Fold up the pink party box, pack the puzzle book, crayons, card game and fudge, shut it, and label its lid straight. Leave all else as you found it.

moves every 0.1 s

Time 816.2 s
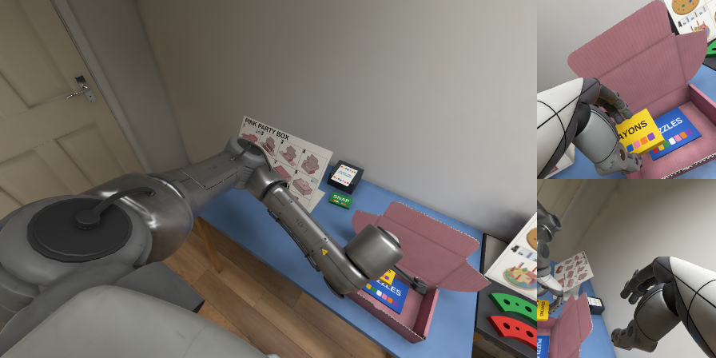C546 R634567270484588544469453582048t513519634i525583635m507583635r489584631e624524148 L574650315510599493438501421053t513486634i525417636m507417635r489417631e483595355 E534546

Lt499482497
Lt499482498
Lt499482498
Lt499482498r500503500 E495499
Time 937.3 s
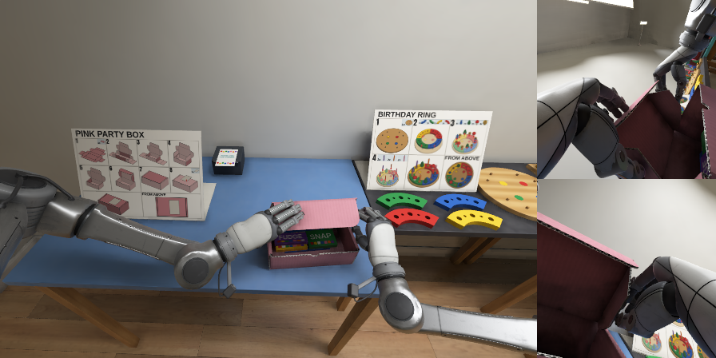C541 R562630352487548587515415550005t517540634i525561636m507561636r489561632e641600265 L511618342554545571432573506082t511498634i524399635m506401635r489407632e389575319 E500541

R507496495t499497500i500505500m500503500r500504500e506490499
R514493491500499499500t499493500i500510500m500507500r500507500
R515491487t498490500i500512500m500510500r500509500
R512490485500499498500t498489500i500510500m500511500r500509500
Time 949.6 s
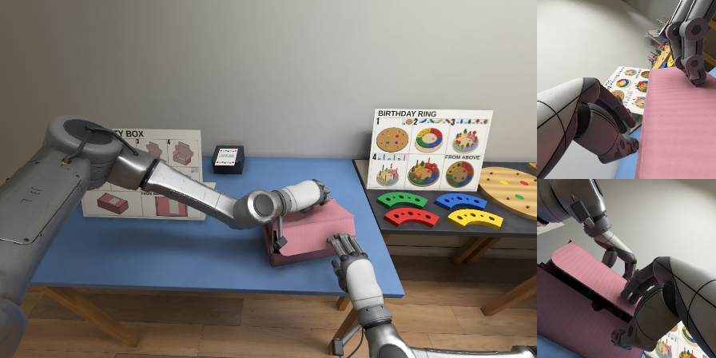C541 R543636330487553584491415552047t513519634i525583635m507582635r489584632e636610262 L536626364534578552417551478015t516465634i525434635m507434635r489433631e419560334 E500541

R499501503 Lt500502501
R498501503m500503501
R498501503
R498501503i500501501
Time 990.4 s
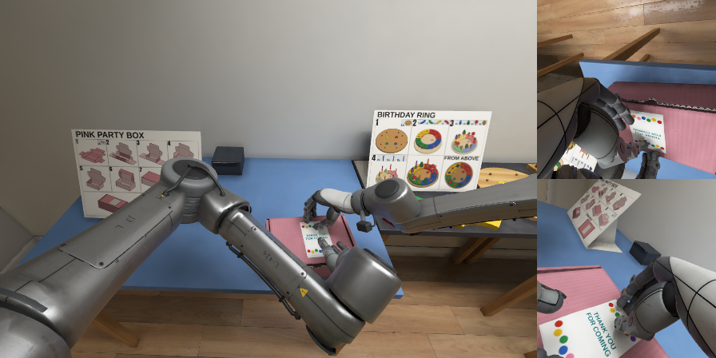C541 R534636355471596502434478572012t516536634i525565635m507565636r489565632e632549302 L536625328475540588435426515031t515472634i524426635m507426635r489425631e460577332 E500541

L473487509498501502500t498511500i500489500m500489500r500489500e474478509
L470488509t498511500i500489500m500489500r500489500e469487507
L468489511497499502500t498511500i500489500m500489500r500489500
L467491514497497502500t498511500i500489500m500489500r500489500
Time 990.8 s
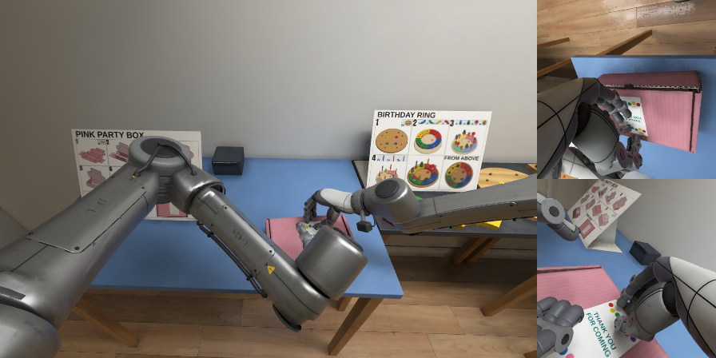C541 R534635355471596502434478572013t516536634i525565635m507565636r489565632e632549302 L523620332475542587437425518059t513486634i524412635m507411635r489411631e447569336 E500541

L467494519498495501500t498511500i500489500m500490500r500490500
L467498522498493501500t498511500i500490500m500490500r500490500
L465499522498491501500t498511500i500490500m499489500r500490500
L464498521498491501500t498510499i500490500m499489500r500490500
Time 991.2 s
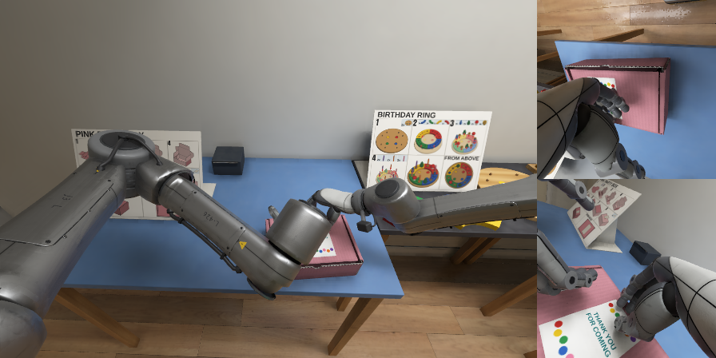C541 R534635355471596502434478572013t516536634i525565635m507565636r489565632e632549302 L509619341466545583436424515087t510501634i525398635m507398635r489397631e432567336 E500541

L465498520499491501500t499509499m500490500r500492500
L466498518499491501500t499506499r500493500
L466498517498491501500i500496499
Rt499493502 L465497516498491500500m500499500
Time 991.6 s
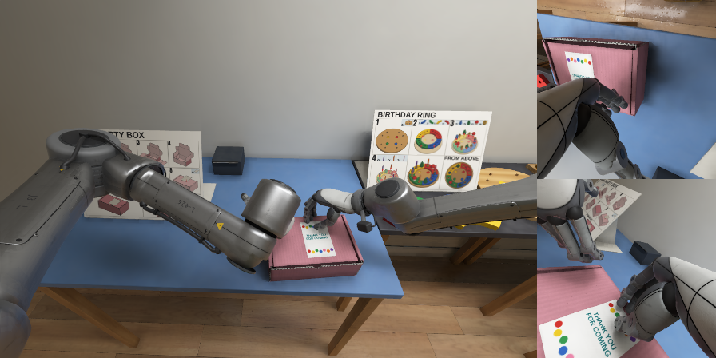C541 R534635355471596502434478572013t516536634i525565635m507565636r489565632e632549302 L494618349455546577436424508104t509510633i525390635m507388635r489387631e418564333 E500541

L465497516498491500500
L465497514499492500500
L466496512499492500500
L467495510499492500500
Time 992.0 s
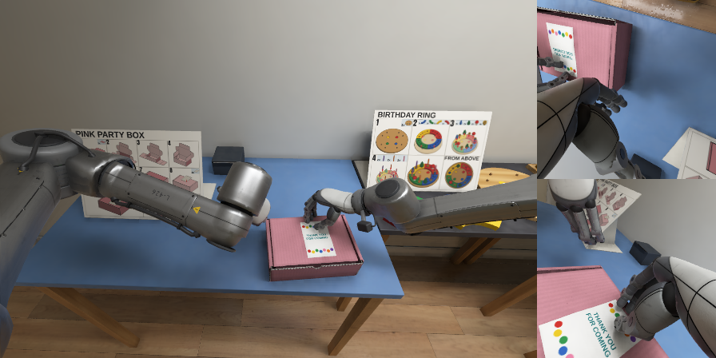C541 R534635355471596502434478572013t516536635i525565635m507565636r489565632e632549302 L478617355446548569435424502104t509510633i525387634m507388635r489387631e405562329 E500541

L470495509499493499500
L472496508499493499500
L472496506499493499500
L473497505499494500500
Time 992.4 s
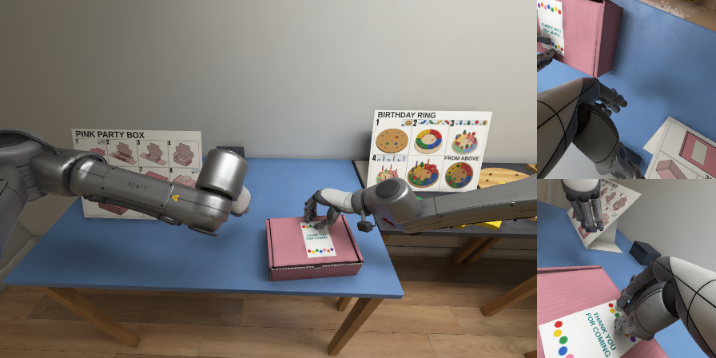C541 R534635355471596502434478572013t516536635i525565635m507565636r489565632e632549302 L466615359440550562434425497104t509510633i525387634m507388635r489387631e394559324 E500541

L483498503499496500500
hold
Rt499493501
hold
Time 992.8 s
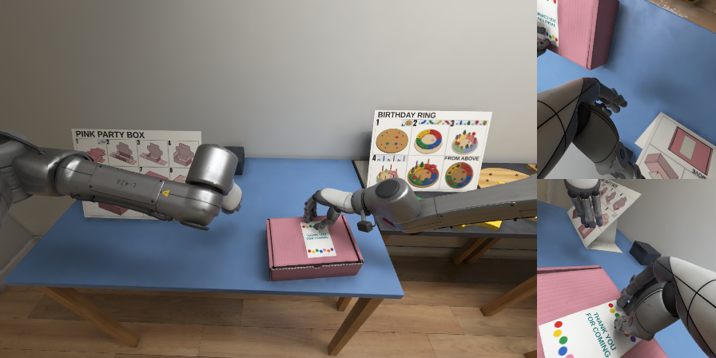C541 R534635355471596502434478572013t516536635i525565635m507565636r489565632e632549302 L461615359438551560434425495104t509510633i525387634m507388635r489387631e392558323 E500541

hold
hold
R498498498
R497492499
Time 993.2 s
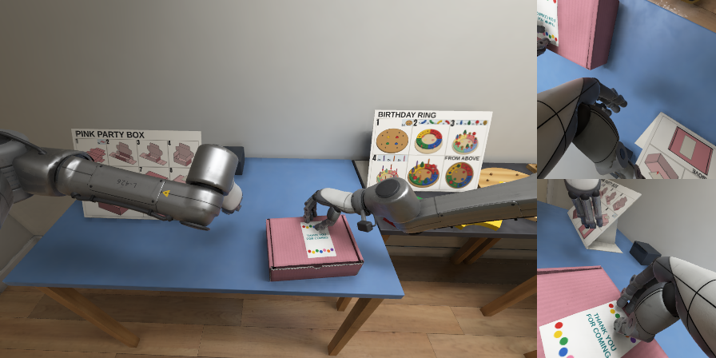C541 R534635354471596502434478572017t515531635i525565635m507565636r489565632e632548301 L461615359438551560434425495104t509510633i525387634m507388635r489387631e392558322 E500541

R492490500 L499499499
R486493500t501504499
R483498500t501506499
R484503501t501506499
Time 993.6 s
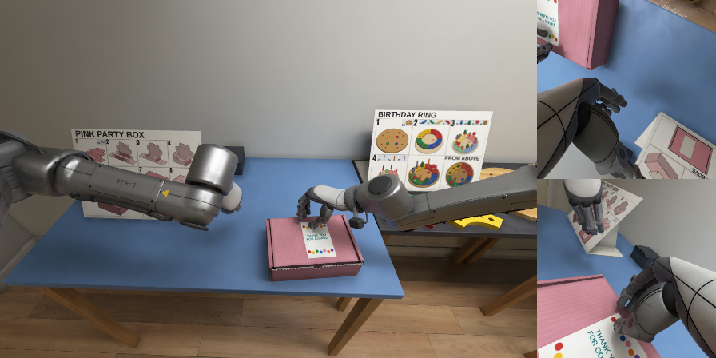C541 R528633355470595502434478572015t516534635i525565635m507565636r489565632e629547305 L461614359438551560434425495104t509510633i525387634m507388635r489387631e392558322 E500541

R490507501
R495508500
R499507499
R499505498
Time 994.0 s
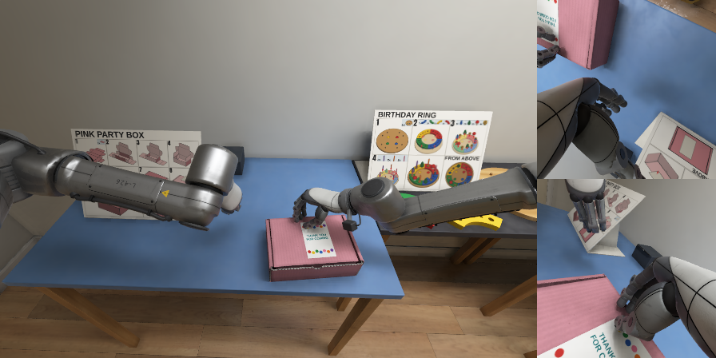C541 R526635355470595502434478572011t516538634i525565635m507565636r489565632e627549307 L461614359438551560434425495104t509510633i525387634m507388635r489387631e391558322 E500541

R499505498
hold
Rt499497501
hold
R498504499t499496501
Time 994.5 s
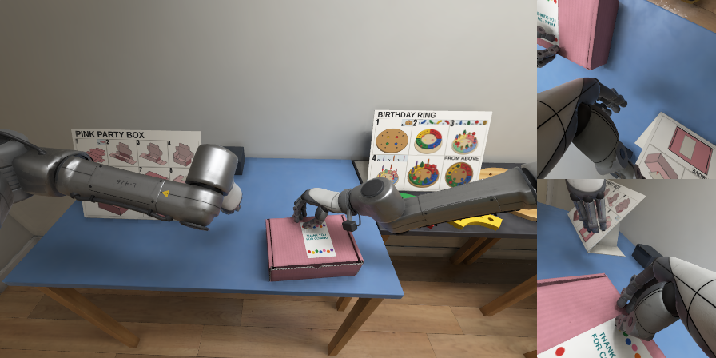C541 R526636356471596502434478572011t517538634i525565635m507565636r489565632e627549307 L461615359438551560434425495104t509510633i525387634m507388635r489387631e391558323 E500541

R499498499
R499493498t499496501
R499491490
R500492481t500501500
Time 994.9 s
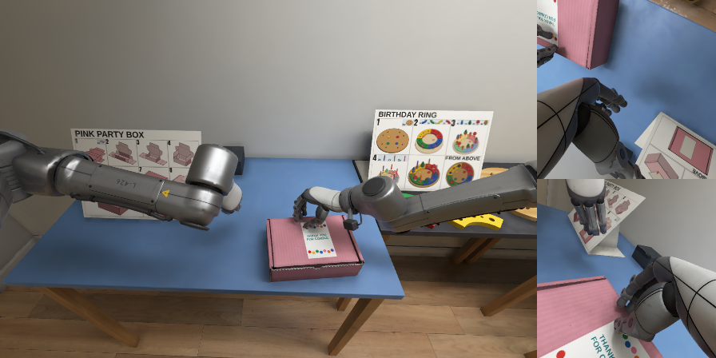C541 R526634353470596502434478572014t516534635i525565635m507565636r489565632e628547306 L461615359438551560434425495104t509510633i525387634m507388635r489387631e392558322 E500541

R502496478
R502501479e505501495
R501506487e502506498
R499509496e499509502 Le501497501
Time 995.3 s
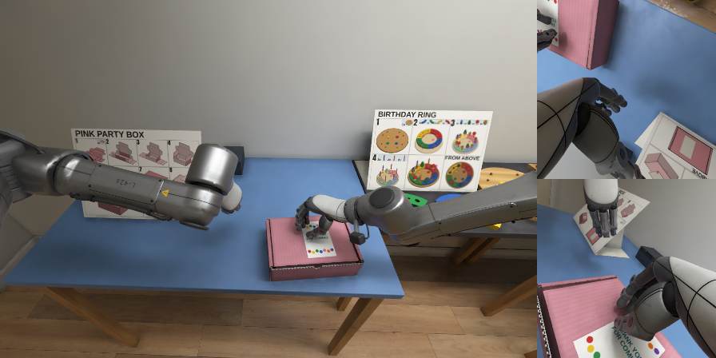C541 R527633346470595502434478572013t516536635i525565635m507565636r489565632e630547304 L461614359438551560434425495104t509510633i525387634m507388635r489387631e391558322 E500541

R499508499e497509503
R499505499e499506502
Re500506501
hold
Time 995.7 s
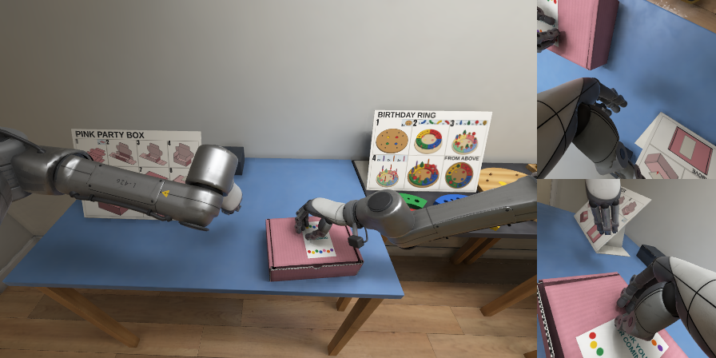C541 R527636346470595502434478572011t517538634i525565635m507565636r489565632e630549305 L461614359438551560434425495104t509510633i525387634m507388635r489387631e392557323 E500541

hold
Rt499497501
hold
R499497500t499496501
